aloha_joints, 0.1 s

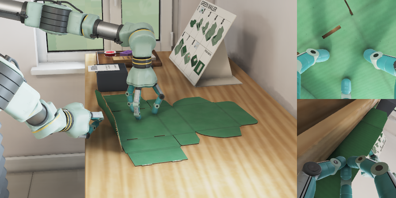R joints 78 44 -124 112 116 30 -58, 506 -62 827, 53 77 -35, 20 29 94, 2, tips 0 -10 147, 8 5 147, -7 3 147. L joints 78 -3 -83 25 -132 98 4, 656 66 798, 0 0 -100, 99 11 0, 61, tips 0 39 146, 33 -20 146, -32 -20 146. Torso joints 332. Base. Camera 495 -1341 1355, 12 93 -34, 99 -13 0
[1.354, -0.049, -1.446, 0.435, -2.311, 1.718, 0.072, 0.43, 0.000, 0.039, 0.146, 0.033, -0.020, 0.146, -0.032, -0.020, 0.146, 1.361, 0.774, -2.171, 1.952, 2.028, 0.517, -1.020, 0.01, 0.000, -0.010, 0.147, 0.008, 0.005, 0.147, -0.007, 0.003, 0.147, 0.332, 0.000, 0.000, 0.000]

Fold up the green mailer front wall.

[1.342, -0.050, -1.446, 0.430, -2.313, 1.704, 0.073, 0.49, 0.000, 0.039, 0.147, 0.040, -0.021, 0.147, -0.037, -0.024, 0.147, 1.211, 0.876, -2.123, 2.051, 1.842, 0.651, -1.077, 0.02, 0.000, -0.010, 0.147, 0.008, 0.005, 0.147, -0.008, 0.005, 0.147, 0.332, 0.000, 0.000, 0.000]
